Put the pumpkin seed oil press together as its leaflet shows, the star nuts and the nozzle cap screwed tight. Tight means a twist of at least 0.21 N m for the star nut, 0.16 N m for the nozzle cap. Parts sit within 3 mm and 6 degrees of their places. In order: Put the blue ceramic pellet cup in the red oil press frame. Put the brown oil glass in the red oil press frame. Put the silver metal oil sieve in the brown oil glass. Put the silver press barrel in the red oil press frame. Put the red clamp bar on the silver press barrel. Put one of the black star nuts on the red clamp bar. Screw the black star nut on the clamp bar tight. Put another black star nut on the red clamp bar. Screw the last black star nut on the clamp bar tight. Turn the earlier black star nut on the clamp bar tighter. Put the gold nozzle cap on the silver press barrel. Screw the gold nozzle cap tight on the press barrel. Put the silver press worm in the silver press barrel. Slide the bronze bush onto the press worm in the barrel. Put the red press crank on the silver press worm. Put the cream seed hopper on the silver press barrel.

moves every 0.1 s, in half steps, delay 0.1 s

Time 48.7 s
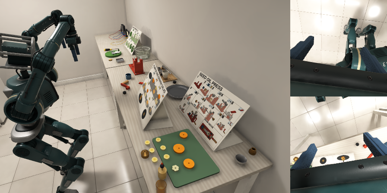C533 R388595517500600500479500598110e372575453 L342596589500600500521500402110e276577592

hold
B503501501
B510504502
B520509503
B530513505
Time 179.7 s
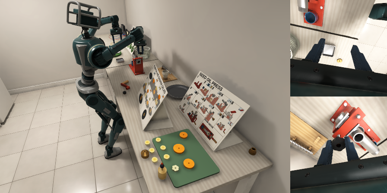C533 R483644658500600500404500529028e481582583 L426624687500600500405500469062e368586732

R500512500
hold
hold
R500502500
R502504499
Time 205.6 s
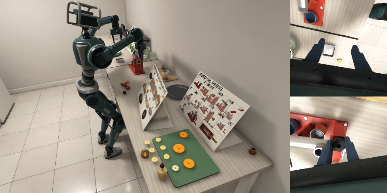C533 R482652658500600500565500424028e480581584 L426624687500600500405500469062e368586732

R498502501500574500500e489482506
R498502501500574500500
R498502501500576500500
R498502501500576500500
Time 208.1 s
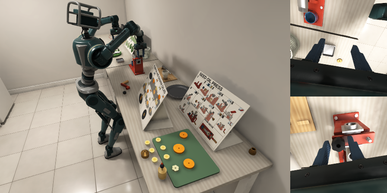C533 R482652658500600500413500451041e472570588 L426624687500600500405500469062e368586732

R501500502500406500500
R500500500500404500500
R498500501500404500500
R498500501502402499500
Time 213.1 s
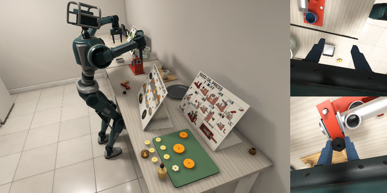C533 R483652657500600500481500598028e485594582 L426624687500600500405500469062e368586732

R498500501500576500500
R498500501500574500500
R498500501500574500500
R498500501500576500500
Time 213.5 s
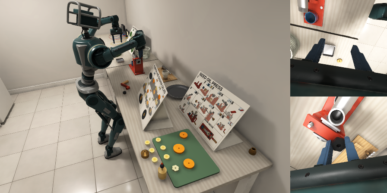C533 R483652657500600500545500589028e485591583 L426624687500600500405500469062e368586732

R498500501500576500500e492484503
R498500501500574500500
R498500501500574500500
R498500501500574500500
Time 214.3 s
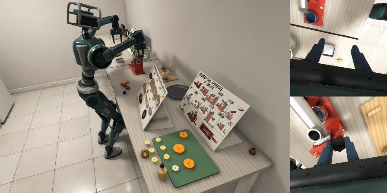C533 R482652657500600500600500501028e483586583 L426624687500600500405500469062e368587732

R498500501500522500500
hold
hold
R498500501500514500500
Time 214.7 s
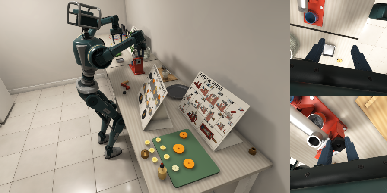C533 R482652657500600500597500474028e482586583 L426624687500600500405500469062e368587732

R498500501500534500500e495488504
R500500500500554500500
R500500500500566500500
R500500500500574500500
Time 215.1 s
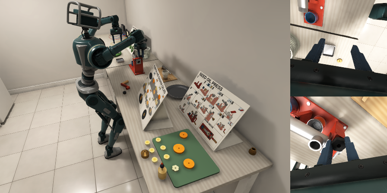C533 R482652657500600500588500452028e481584584 L426624687500600500405500469062e368586732

R500500500500576500500
R500500500500576500500
R500500500500576500500e489482506
R500500500500574500500
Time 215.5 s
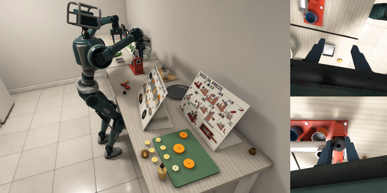C533 R482652658500600500547500412028e480581584 L426624687500600500405500469062e368587732

R500500500500574500500
R500500500500576500500
R500500500500576500500
R500500500500576500500
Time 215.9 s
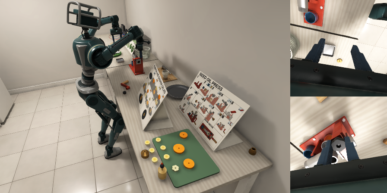C533 R482652658500600500499500400028e478577585 L426624687500600500405500469062e368587732

R500500500500574500500
R500500500500576500500e485478506
R500500500500576500500
R498500501500576500500
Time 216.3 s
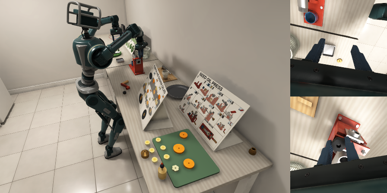C533 R482653658500600500438500422028e475574587 L426624687500600500405500469062e368586732

R497500500500572500500
R498500501500558500500
R500500500500542500500
R500500500500522500500
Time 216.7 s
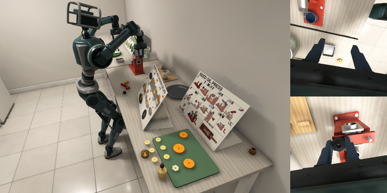C533 R483653658500600500407500464028e472570588 L426624687500600500405500469062e368586732

hold
hold
R500500500500500500514
R500500500500500500513
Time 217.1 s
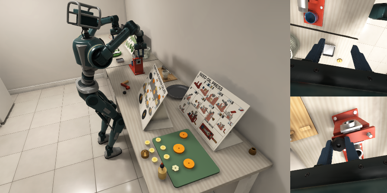C533 R483653658500600500404500473028e472570589 L426624687500600500405500469062e368586732

hold
hold
hold
hold
R500500500500478500500
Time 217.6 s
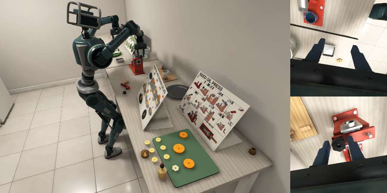C533 R483653658500600500404500473041e472570589 L426624687500600500405500469062e368586732

R498502501500454500500
R500502500500432500500
R500500500500414500500
R500500500500404500500
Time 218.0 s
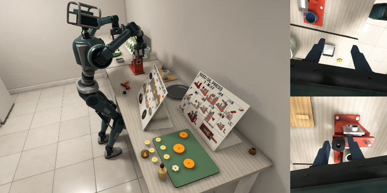C533 R482653658500600500422500437041e474572588 L426624687500600500405500469062e368586732

R503500500500402500500
R501500502500404500500
R501500502500404500500
R500500500500402500500e509516496
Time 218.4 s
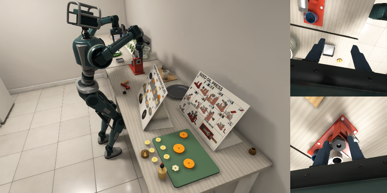C533 R482653658500600500485500401041e478577586 L426624687500600500405500469062e368586732

R500500500500402500500
R500500500500402500500
R500500500500404500500
R497500500500404500500
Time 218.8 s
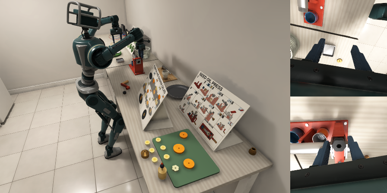C533 R482653658500600500557500418041e480581585 L426624687500600500405500469062e368587732

R497500500500402500500
R500500500500404500500
R501500502500404500500e506512498
R500500503500404500500
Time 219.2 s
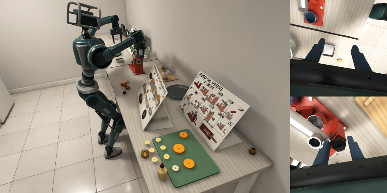C533 R482653657500600500598500478041e482586584 L426624687500600500405500469062e368587732

R498500501501404502500
R499500498500402500500
R500500500500402500500
R500500500500402500500e504510499
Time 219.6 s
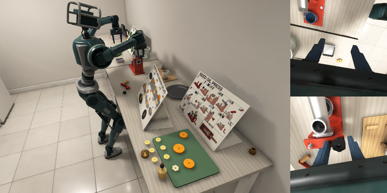C533 R482652657500600500587500550041e484589583 L426624687500600500405500469062e368586732

R499500498500404500500
R499500498500404500500
R502500499500402500500
R500500500500402500500
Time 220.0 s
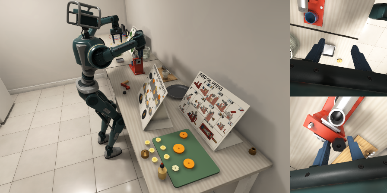C533 R482652657500600500529500596041e485592583 L426624687500600500405500469062e368586732

R499500498500404500500
R499500498500402500500e500506500
R502502499500406500500
R500500500500424500500
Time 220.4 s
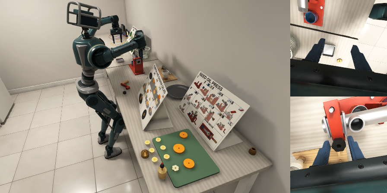C533 R483653657500600501457499590041e486594582 L426624687500600500405500469062e368587732

R500498500500446500500
R500498500500472500500
hold
hold
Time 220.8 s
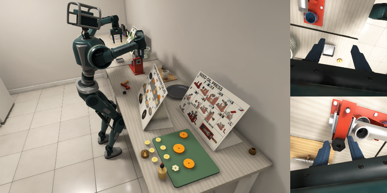C533 R483652657500600501429499570041e486596582 L426624687500600500405500469062e368587732

R500502500499500498496
hold
R500500500500500500496
R500498500500500500496
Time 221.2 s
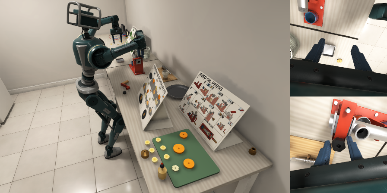C533 R483652657500600500429500570036e486596582 L426624687500600500405500469062e368587732

R500500500500500500496
R500500500500500500496
R500500500500500500496
R500500500500500500496
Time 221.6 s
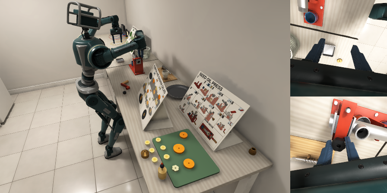C533 R483652657500600500429500570029e486596582 L426624687500600500405500469062e368587732

hold
R500500500500500500496
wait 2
R500500500500516500500
R498500501500536500500
R498500501500554500500
R498500501500568500500
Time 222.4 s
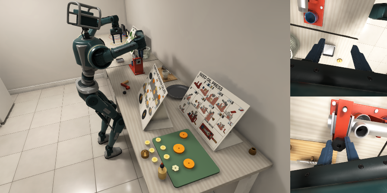C533 R483652657500600500439500579028e486595582 L426624687500600500405500469062e368587732

R498500501500574500500
R498500501500576500500e497486500
R498500501500576500500
R498500501500574500500
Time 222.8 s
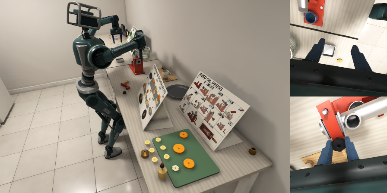C533 R483652657500600500489500599028e485593583 L426624687500600500405500469062e368587732

R500500503500574500500
R500500503500576500500
R498500501500576500500e496486501
R500500500500574500500
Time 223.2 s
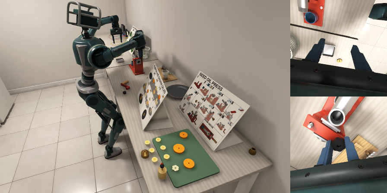C533 R482652657500600500538500592028e485592583 L426624687500600500405500469062e368586732

R500500500500574500500
R500500500500576500500
R501500502500576500500
R500500500500576500500
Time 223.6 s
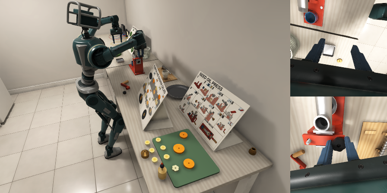C533 R482652657500600500587500550028e484589583 L426624687500600500405500469062e368586732

R500500500500574500500e493482500
R500500500500572500500
R500500500500560500500
R500500500500542500500
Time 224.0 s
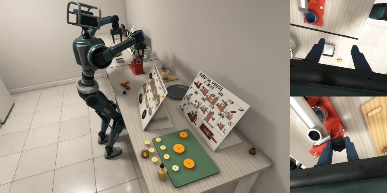C533 R482652657500600500600500495028e483586584 L426624687500600500405500469062e368587732

R499500498500522500500
hold
hold
R500500500500516500500
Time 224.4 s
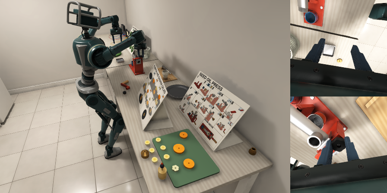C533 R482652657500600500597500475028e482585584 L426624687500600500405500469062e368586732

R500500500500534500500
R500500500500552500500
R500500500500568500500
R500500500500574500500
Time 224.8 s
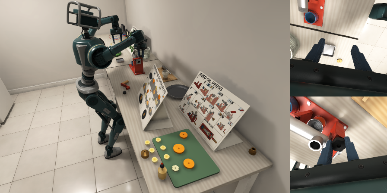C533 R482652658500600500588500452028e482584584 L426624687500600500405500469062e368586732

R500500500500576500500
R500500500500576500500e489480506
R498500501500576500500
R498500501500576500500
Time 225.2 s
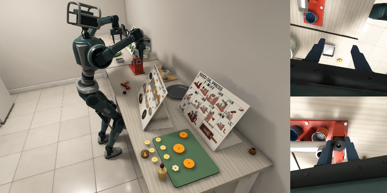C533 R482652658500600500547500412028e480581584 L426624687500600500405500469062e368586732

R498500501500574500500
R498498501500576500500
R498498501500576500500
R498498501500576500500
